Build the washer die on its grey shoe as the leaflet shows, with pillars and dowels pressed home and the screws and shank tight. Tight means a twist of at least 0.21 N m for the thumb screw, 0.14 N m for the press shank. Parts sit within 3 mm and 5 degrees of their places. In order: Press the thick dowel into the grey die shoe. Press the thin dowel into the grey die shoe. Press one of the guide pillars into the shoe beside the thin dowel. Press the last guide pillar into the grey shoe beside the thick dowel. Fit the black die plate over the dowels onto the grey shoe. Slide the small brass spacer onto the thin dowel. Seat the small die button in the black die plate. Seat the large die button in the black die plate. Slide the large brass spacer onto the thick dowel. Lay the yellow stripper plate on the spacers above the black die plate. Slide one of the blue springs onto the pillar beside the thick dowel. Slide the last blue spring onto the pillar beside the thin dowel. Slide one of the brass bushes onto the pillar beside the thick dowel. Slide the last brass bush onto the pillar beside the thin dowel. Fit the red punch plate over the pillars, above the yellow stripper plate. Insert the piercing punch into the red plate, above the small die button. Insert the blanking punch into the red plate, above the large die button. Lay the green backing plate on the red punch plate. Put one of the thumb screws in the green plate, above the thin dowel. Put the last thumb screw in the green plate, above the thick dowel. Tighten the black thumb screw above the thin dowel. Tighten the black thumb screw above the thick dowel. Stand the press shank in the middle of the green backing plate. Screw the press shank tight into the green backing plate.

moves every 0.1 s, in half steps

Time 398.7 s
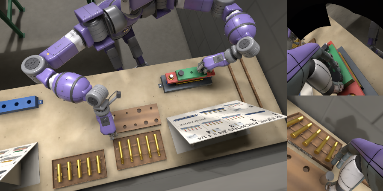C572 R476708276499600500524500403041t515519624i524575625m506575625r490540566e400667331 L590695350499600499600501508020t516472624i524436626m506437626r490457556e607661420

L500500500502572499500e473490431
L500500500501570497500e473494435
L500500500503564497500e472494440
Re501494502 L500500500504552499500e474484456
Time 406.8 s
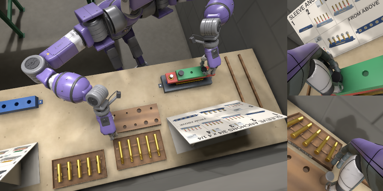C572 R476708276500600500524500403041t515519624i524575625m506575625r490540566e400667331 L590695350501600500458500591021t515472624i524437625m506437625r490457556e609652441

L503500501501572502500e505520535
L503500501499572503500t499485496e503516525
L502500499499570503500
L502500499501572502500
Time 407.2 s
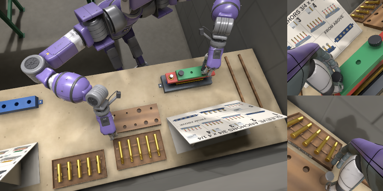C572 R476708276499600500524500403041t515519624i524575625m506575625r490540566e400666331 L590695350500600500508500600021t516472624i524437625m506437625r490457556e610656446

L500500500500570500500
L500500500500572500500
L500500500501572502500
L502500499501572502500t497486496e500506455
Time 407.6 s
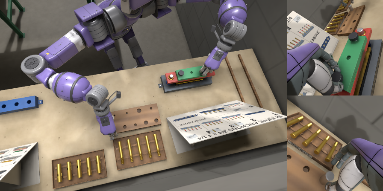C572 R476709276499600500524500403041t515519624i524575625m506575625r490540566e400666331 L590695350500600499556500583020t516472624i524436625m506437625r490457556e611660442

L502500499503572501500e497504449
L500500500502572499500e495500442
L500500500503572501500
L502500499503572501500
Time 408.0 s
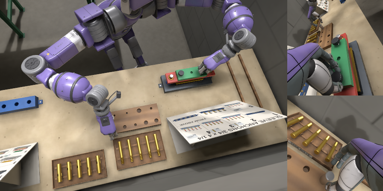C572 R476708276499600500524500403041t515519624i524575625m506575625r490540566e401667331 L590695350500600499589500545021t514471624i524436625m506436626r490457556e610661431

L501500497503570501500
L501500497502570499500e481494428
L502500499502572499500e476488432
L502500499502572499500e473488431
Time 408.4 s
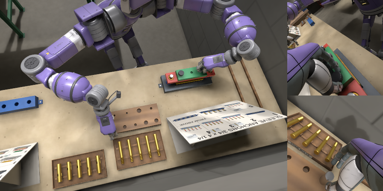C572 R476708276499600500524500403041t515519624i524575625m506575625r490540566e400666331 L590695350500600499600500503020t514471624i524436626m506436626r490457556e606660417

L500500500502568499500e473492435
L499500498502566499500e471494443
L499500498502554499500e474486454
L499502498502542499500e477472468
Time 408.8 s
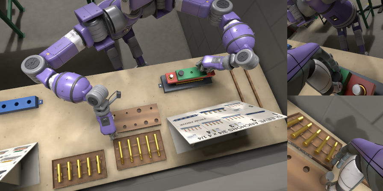C572 R476709276499600500524500403041t515519624i524575625m506575625r490540566e401667331 L590695350499600499590500456020t514471624i524436625m506435626r490457556e601659406

L499500498502526499500e483472479
Le490484491
hold
hold
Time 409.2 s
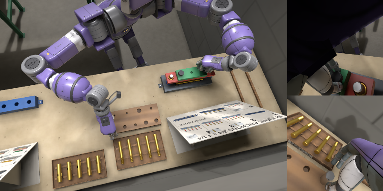C572 R476709276499600500524500403041t515519624i524575625m506575625r490540566e401667331 L590695350499600500586501449020t514471624i524436625m506436626r490457556e599655404

Lt500488497
Lt500494499i499504499m500504499
Lt500501500i500499500m500500501
Lm500499500
Lt500501500i500498500m500498500
Lt500502500i500498500m500498499
Lt500503500i500497500m500497500
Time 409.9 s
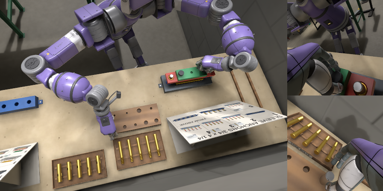C572 R476708276499600500524500403041t515519624i524575625m506575625r490540566e400667331 L590695350499600500586501449025t514473624i524433626m506433626r490457556e599655404

Lt500508500i500492500m500492500r500502504
Li499492500m500492500r500501505
Lt501505500m500495499r500501505
Lr500501506
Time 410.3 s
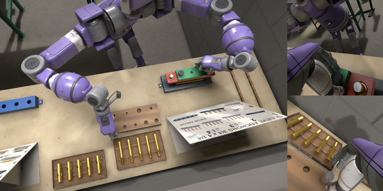C572 R476708276499600500524500403041t515519624i524575625m506575625r490540566e400667331 L590695350499600500586501449041t514481624i524425626m506425626r490459560e599655404

Lr500501505
hold
L500500500500490500500r500500502
L500500500500474500500
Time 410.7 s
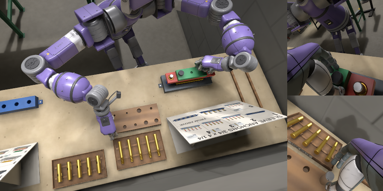C572 R476709276499600500524500403041t515519624i524575625m506575625r490540566e400667331 L590695350499600500587500451042t515481624i523425626m506425625r490460565e599655404

L501500502500452500500
L501500502500432500500e528498560
L501500502500416500500e532496576
L500500500500406500500e532496586
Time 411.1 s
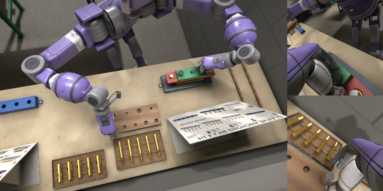C572 R476709276499600500524500403041t515519624i524575625m506575625r490540566e400667331 L590695350500600500600500493042t515481624i523424626m506425625r490460566e604655415

L498500501500402500500e528496594
L500498500498400501500e521492597
L501500502498398501500e514492596
L501498502498398501500e507490590
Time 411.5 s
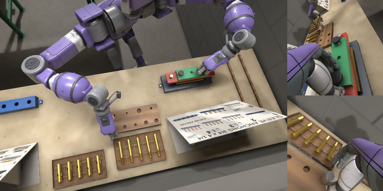C572 R476709276499600500524500403041t515519624i524575625m506575625r490540566e401667331 L590695350501600501580499560042t515481624i523425626m506425625r490460566e609654434

L500496500498400501500
L500500500498400501500e499490558
L498502501498400501500e497488542
L498500501499404498500e497492520
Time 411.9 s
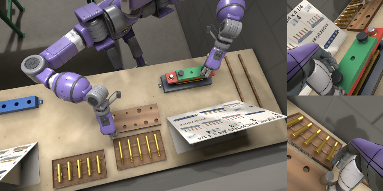C572 R476708276499600500524500403041t515519624i524575625m506575625r490540566e400666331 L591695350500600501523499597042t515481624i523425626m506425625r490460566e609651446

L498500501499404498500e501506497
L499500498500400500500e502508473
L501498497498400501500
L499498498499400498500
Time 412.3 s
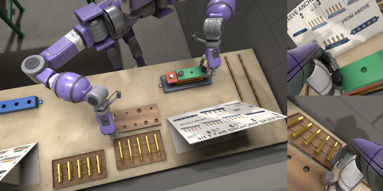C572 R476708276499600500524500403041t515519624i524575625m506575625r490540566e400667331 L590695350500600500463499593042t515481624i523425626m506425625r490460566e609651442

L500498500501398497500
L500500500502400499500e476460415
L501502502502400499500e470462411
L500502500502398499500e463462411
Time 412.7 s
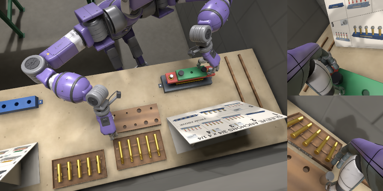C572 R476708276499600500524500403041t515519624i524575625m506575625r490540566e401667331 L591695350499600500407500538042t515481624i523425626m506425625r490460566e604644426

L500502500502400499500e460470413
L500498500502398499500e459482417
L498498501504404499500e457480429
L498500501504410499500e453472439
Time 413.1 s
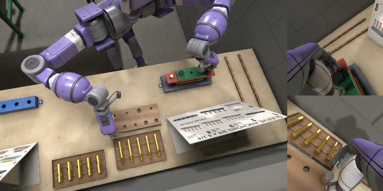C572 R476709276499600500524500403041t515519624i524575625m506575625r490540566e400667331 L591695350500600499403500477042t515481624i523425626m506425625r490460566e596639410

L498498501502424499500e457470455
L500500500500442500500e472488468
L499500498500464500500e486500480
L500502500500484500500
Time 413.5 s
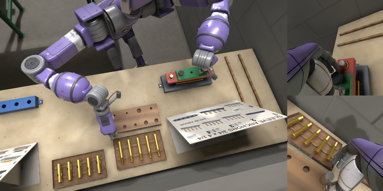C572 R476709276499600500524500403041t515519624i524575625m506575625r490540566e400667331 L590695350500600500427500432042t515481624i523425626m506425625r490460566e590636403

L500500500
R500500500
hold
Lt500494500i500506500m500505500
Lt500489500i500512500m500511500
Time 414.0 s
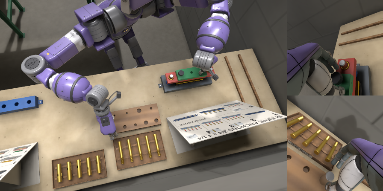C572 R476709276499600500524500403041t515519624i524575625m506575625r490540566e401667331 L590695350500600500428500430039t515480624i523426626m506426625r490460566e590636403

Lt500488500i500513500m500512500
Lt500490500i500507500m500511500
Lt500500499m500501500
Lt500494498i500504498m500502498r500500499
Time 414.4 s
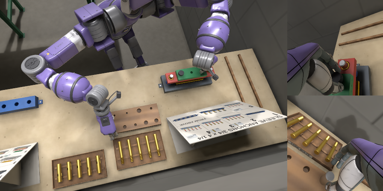C572 R476709276499600500524500403041t515519624i524575625m506575625r490540566e401667331 L590695350500600500428500430023t515474625i524436626m506435626r490460566e590636403

Lt501488496i499507497m500504497r500500497
Lt501484495i499508497m500506497
L500500500500506500500t501485496i499507498r500500497
L500500500500518500500m500506498r500500497
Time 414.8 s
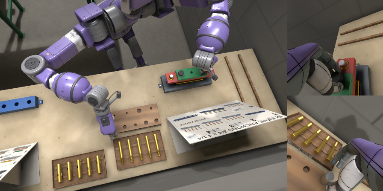C572 R476709276499600500524500403041t515519624i524575625m506575625r490540566e401667331 L590695350500600500426500432021t515472624i524437625m506435625r490460562e590636403

L500498500500532500500r500500497
L500500500500546500500r500500497
L502500499500558500500
L500500500500568500500i498508498r500499497e519490544
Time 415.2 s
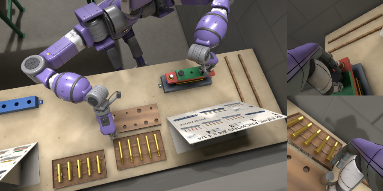C572 R476709276499600500524500403041t515519624i524575625m506575625r490540566e401667331 L590695350500600500410500456021t515472624i524437625m507435625r490460559e593635408

L501500502500570500500e521492550
L501500502500570500500e525500553
L500500500500570500500r500499499
L500500500501570502500e537530556
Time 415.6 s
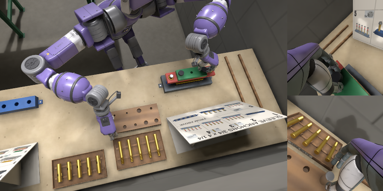C572 R476709276499600500524500403041t515519624i524575625m506575625r490540566e400667331 L590695350501600501401501512021t515472624i524436625m507435625r490458557e598635418

L500500500501570502500e542548559
L500500500498570501500e540556559
L500500500498570501500e538558558
L503500501500570500500e530550559
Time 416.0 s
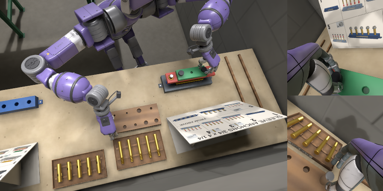C572 R476708276500600500524500403041t515519624i524575625m506575625r490540566e401667331 L590695350500600500415500553021t515472624i524437626m507435625r490458557e606645430

L502500499500572500500e521538558
L500500500500572500500e514532557
L500500500501572502500e510526552
L500500500501572502500e508526542
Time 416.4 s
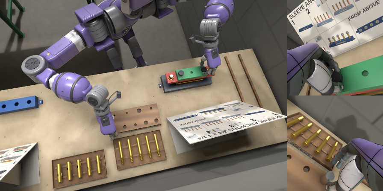C572 R476709276499600500524500403041t515519624i524575625m506575625r490540566e401667331 L590695350501600501458500591021t516472624i524437625m507436625r490458557e609652441

L502500499501570502500e507522534
L503500501498570501500
L503500501498570501500
L500500500500572500500
